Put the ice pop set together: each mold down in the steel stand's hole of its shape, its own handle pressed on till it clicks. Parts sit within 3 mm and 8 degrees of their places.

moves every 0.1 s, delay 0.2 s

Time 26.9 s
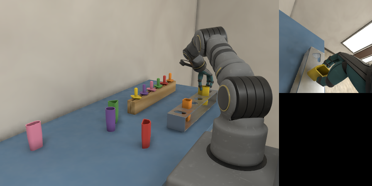C518 R581589548503600500588498548029t512517604i520559606m506559606e558522456

Rt500499500i500501500m500501500
Rt500499500i500502500
Rt500498500i500502500m500502500
Rt500498500i500502500m500503500
Rt500495500i500506500m500507500
Ri500507500
hold
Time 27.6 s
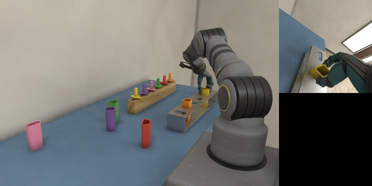C518 R581591548503600500588498548034t512515605i520561606m506562606e558523457

Rt501499500
hold
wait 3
R497487498500499500500t500499500e503491496
R491475494500497500500
R474471484500491500500
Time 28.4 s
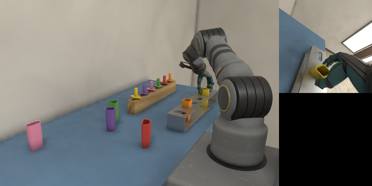C518 R581591548503600500588498548045t513511605i520568606m506568606e558523457

R456477474500485500500
R442486465500481500500
R436492461500479500500
R433496460499478501500
R432498460499478501500
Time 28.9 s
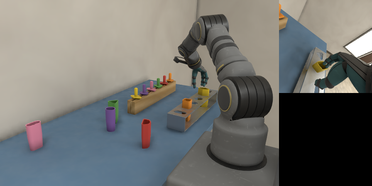C518 R570582542503600501581498559046t513510605i520568606m506568606e555510449

R433500461499478501500
R433500461499478500500e492480471
R434500460499478500500
R434499460499478500500
R434498461499478500500
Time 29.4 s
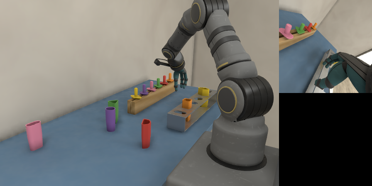C518 R544582527502600501560498580046t513510605i520568606m506568606e549499436

R435498462499478500500
R435498462499477500500
R436499461499477501500
R435499460500478501500
R434499460500478501500
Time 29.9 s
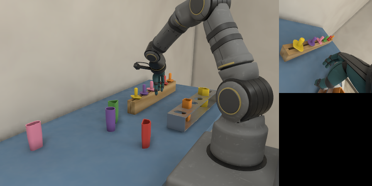C518 R516581510502600501530498595046t513510605i520568606m506568606e545493426

R434499460500478500500
R435499460499478500500
R435499461499478500500
R435499462499478500500
R434499462500478500500e486507501
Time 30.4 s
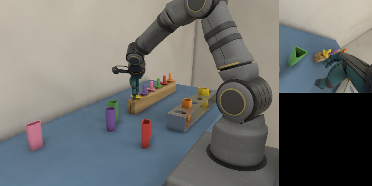C518 R493581496501600502503498600046t513510605i520568606m506568606e542493422

R433499461500477501500
R433500461500477501500
R434499461499477501500
R435499461499478500500
R435499460499478500500
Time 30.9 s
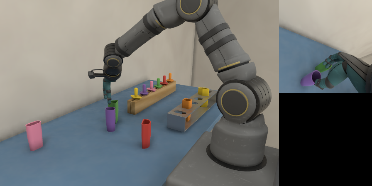C518 R467580480501600501473499596046t513510605i520568606m506568606e536495421

R435499461500478500500
R435499462500478501500
R435499462500478501500
R436500461500478501500
R436501461500478501500
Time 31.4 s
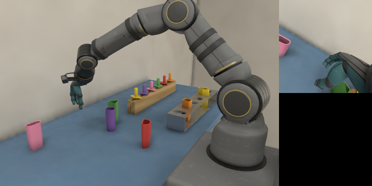C518 R441580465501600501446500584046t513510605i520568606m506568606e526502423

R437502461500478501500
R445506467500481501500
R457510474500484501500
R474509484
hold
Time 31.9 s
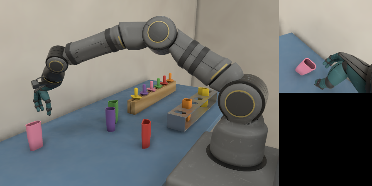C518 R416581449501600501424500565046t513510605i520568606m506568606e513517422

hold
hold
R500500501
hold
hold
hold
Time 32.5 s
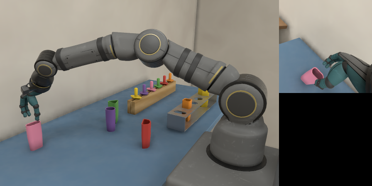C518 R409583445500600501418499558046t513510605i520568606m506568606e509523421

hold
hold
R502499501
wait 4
R500506501
R501513502
R501520502
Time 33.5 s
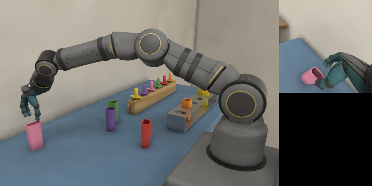C518 R409583445500600501419499558046t513510605i520568606m506568606e509523421

R501523501t500503500i500497500m500496500
R501521501t500509500i500492500m500491500
R500517500t500512500i500488500m500488500
R500511501499500500500t500511500i500492500m500494500
Rt500504500i500494500m500495500
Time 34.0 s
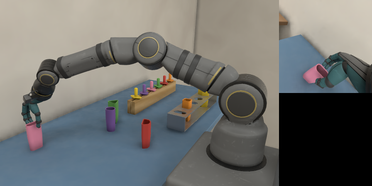C518 R409591446500600501419499558036t513515605i520564606m506562606e508525421

Rt500504500i500497500
Rt501507498i499494499m499494498
Rt502517495i499491497m499491496
Rt502518494i499491497m499490496
Rt501515496i499493498m500493497
